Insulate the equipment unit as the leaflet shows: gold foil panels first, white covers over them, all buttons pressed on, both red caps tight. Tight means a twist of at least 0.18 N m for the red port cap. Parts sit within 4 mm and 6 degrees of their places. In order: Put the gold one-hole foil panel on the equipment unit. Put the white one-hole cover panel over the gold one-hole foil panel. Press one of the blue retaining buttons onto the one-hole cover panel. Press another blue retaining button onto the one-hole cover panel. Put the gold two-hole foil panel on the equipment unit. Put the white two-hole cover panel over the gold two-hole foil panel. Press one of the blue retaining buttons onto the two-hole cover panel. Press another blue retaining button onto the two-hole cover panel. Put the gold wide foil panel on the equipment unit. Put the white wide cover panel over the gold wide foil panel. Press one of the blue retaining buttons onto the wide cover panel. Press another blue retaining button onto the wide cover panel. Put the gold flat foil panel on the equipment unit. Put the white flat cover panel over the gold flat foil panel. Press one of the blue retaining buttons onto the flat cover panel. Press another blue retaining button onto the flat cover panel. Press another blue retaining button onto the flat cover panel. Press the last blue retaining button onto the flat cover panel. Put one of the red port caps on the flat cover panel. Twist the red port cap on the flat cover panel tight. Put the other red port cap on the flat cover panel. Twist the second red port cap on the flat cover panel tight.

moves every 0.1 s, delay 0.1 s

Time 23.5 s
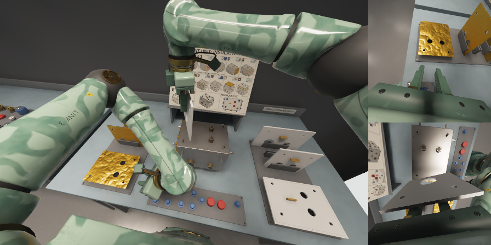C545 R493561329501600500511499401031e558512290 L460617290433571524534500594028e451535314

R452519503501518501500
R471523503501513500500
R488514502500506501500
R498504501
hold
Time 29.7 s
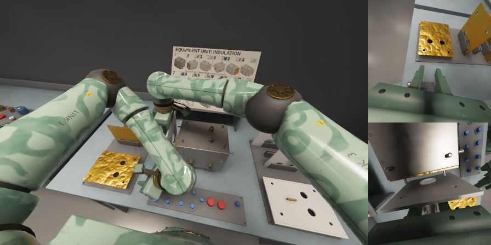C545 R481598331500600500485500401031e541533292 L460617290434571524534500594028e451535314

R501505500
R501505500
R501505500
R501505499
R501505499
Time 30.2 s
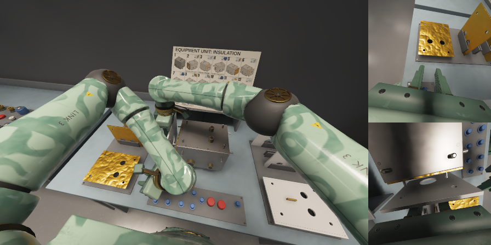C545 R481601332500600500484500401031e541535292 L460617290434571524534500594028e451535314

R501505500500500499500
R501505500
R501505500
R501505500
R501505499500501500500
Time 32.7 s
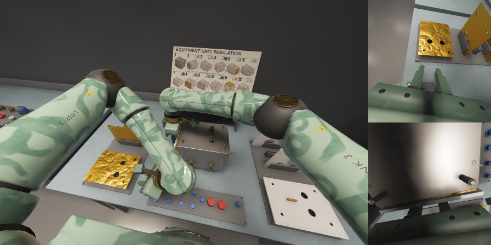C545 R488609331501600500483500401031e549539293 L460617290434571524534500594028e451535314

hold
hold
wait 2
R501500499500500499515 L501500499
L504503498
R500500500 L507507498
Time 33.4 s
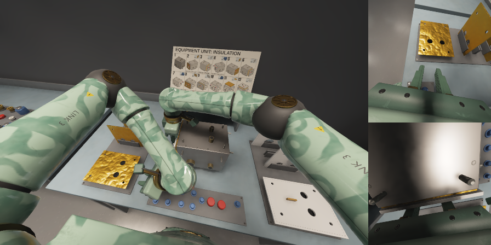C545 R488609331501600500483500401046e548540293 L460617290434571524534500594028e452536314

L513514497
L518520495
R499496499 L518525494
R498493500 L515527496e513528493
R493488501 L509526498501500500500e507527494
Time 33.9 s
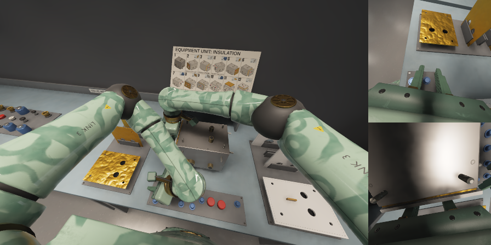C545 R487608331501600500483500401046e547539293 L468629288433570524534500594028e460546312

R490485502 L503523499
R490486501 L501516499
R492490500 L500508499
L500503500
R499498500 L500501500
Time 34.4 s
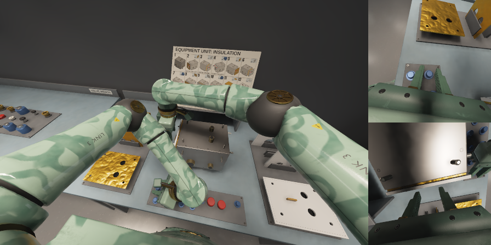C545 R483602332501600500483500401046e543536292 L469636288433570525534499594028e461553310

hold
L500499499500500500472
hold
hold
L500500500
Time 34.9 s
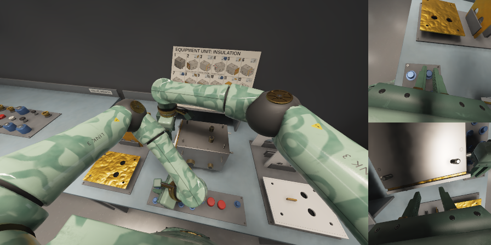C545 R483602332501600500483500401046e543536292 L469636288433570525534500594015e461553310

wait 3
R504493504 L500495499
R509484510 L500489500500500499500
R517472519 L500477501499500495500
R524463525 L499465503498500490500
R530460524500498500500 L497456508496499481500e444464513
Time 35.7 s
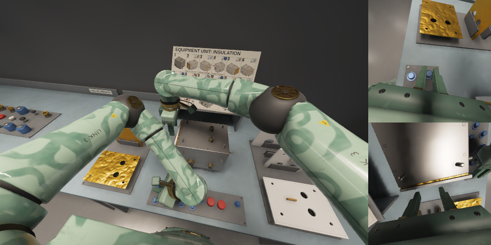C545 R488593338501600500483500401046e545531293 L469629288437574524534499594015e456544313

R534465518500494500500 L497453514495498473500e415469508
R542478505500487500500 L500459526494498468500e395484495
R550490491500481500504 L503468538493498466500e392503478
R557499482500474500500 L506475549492498466500
R560504477499470500500 L508479556492498466500
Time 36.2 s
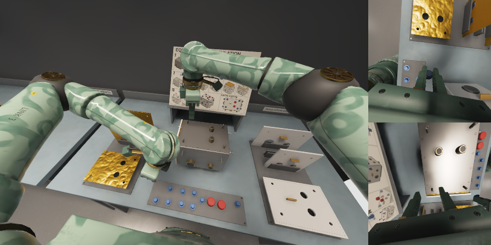C545 R508581343501600500501500400050e562526293 L470610299478597513529493595015e415537311

R560506474499468500500 L509481559491497465500
R560506474499466500500 L510483559491497465500
R560506474499466499500 L515490557491498465500
R560506474499466499500 L519499554491498466500
R560507474498466499500 L521507547491497470500
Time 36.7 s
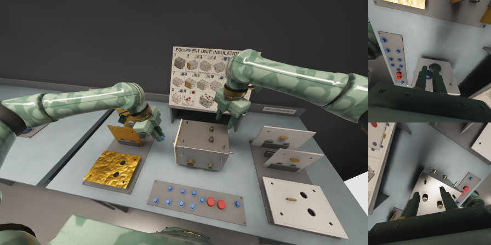C545 R540583330500600502558501418050e597532284 L476601329539592495521496598015e390547297

R560507475498467499500 L520511538493497476500
R560508475499467499500 L514509524496498485500
R560510475499469500500 L507506511498499493500
R560512476499475500500
R560513477499483499500 L501501500
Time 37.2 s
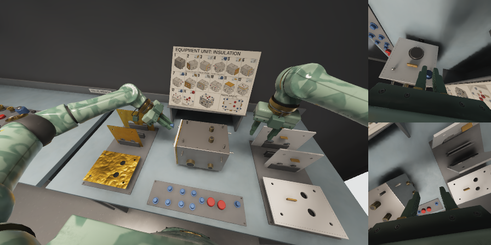C545 R576588317499600501596501471050e624542258 L484605346569571487518500598015e397558299

R559513477499491499500 L500500500
R558512478
R552511481500499499500
R543509484
R527505489
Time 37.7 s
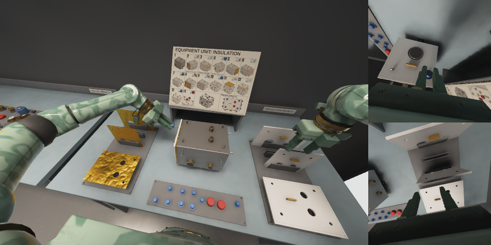C545 R604594307500600501598500483050e632544239 L484605346569571488518500598015e397558299

R514502495
hold
hold
hold
hold
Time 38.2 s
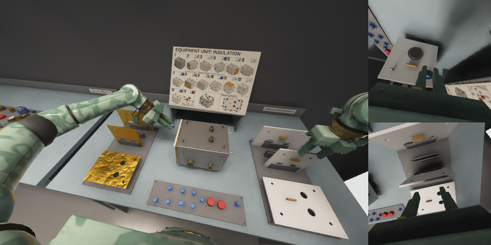C545 R612596304500600500598500483050e634544234 L484605346569571488518500598015e397558299

hold
R499499499
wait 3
L501500500
L502500499
L504500499
L505500498
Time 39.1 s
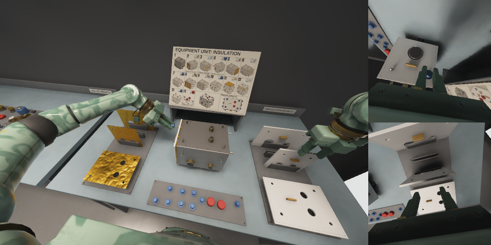C545 R611596304500600500598500483050e634544234 L485605346569571487518500598015e398558299

L505499498500500501500
L505499498
L506500499
L506500499
L505499499
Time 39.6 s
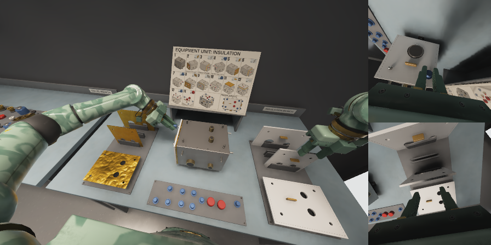C545 R611596304500600500598500483050e634544234 L488605345569572487518500598015e400558300

L505499498
L506500498
L506500498
L505499499
L505499499
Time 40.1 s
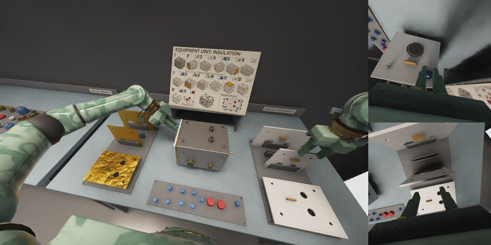C545 R611596304500600500598500483050e634544234 L491605345569572487518500598015e401559301

L506499499
L508499498
L509500498
L510500498
L511500498
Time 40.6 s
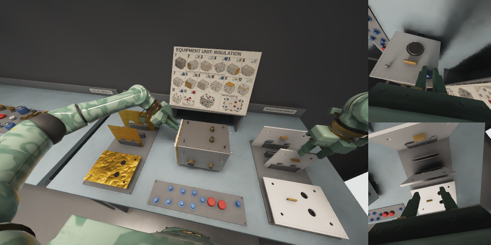C545 R612595304501600500598499483050e635544234 L492605345568572488518500598015e403559302

L502500500500500500500 B500500500
hold
hold
hold
hold
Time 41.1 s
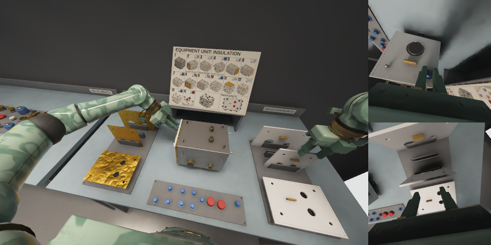C545 R611595304500600501598500483050e634544234 L492605345568572488518500598015e402559301

hold
L501500500
hold
hold
hold
hold
L500500500
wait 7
L500500500500500500513
hold
hold
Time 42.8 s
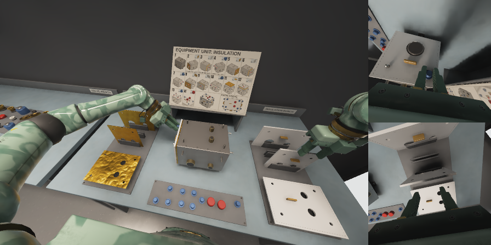C545 R611596304500600500598500483050e634544234 L492605345568572488517500598028e402559301

hold
L500499499
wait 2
L495500501
L488502502500500502500
L480509499500499508500
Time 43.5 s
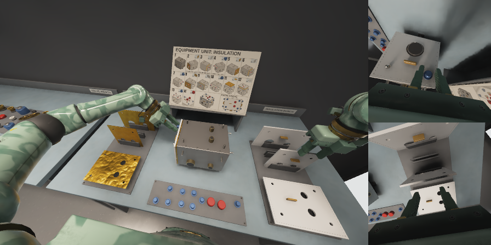C545 R611596304500600500598500483050e634544234 L489606345567573488517501598028e401559301

L475515493500499515500
L474517475500499523500
L474515458500499529500
L472512446501498532500
L472509440501498533500
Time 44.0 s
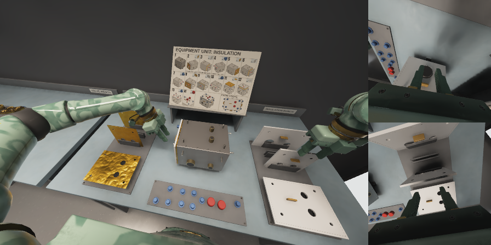C545 R611596304500600500598500483050e634544234 L477613332537592489514506599028e396553300

L472507438501498533500
L472506438502498533500
L475507439502498534500
L480508441503498534500
L494512446503498534500
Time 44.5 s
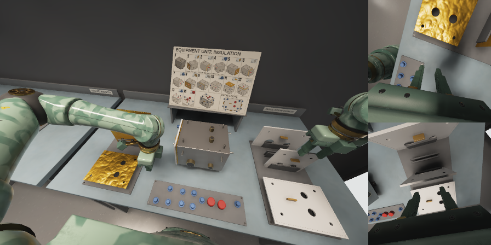C545 R611595304500600500598500483050e634544234 L463617300478597494505507600028e403543306

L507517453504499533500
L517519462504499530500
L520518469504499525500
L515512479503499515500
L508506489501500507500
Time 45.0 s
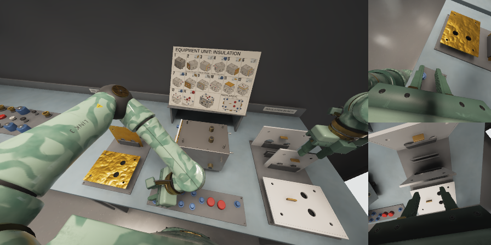C545 R611596304500600500598500483050e633544234 L469626278431572501500500600028e457546312

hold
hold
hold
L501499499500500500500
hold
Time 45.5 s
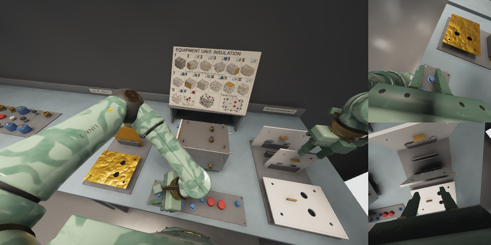C545 R611596304500600500598500483050e634544234 L470627277429571500501500600028e460546312

L500500500
hold
hold
L501500504
L503501509
L505506513
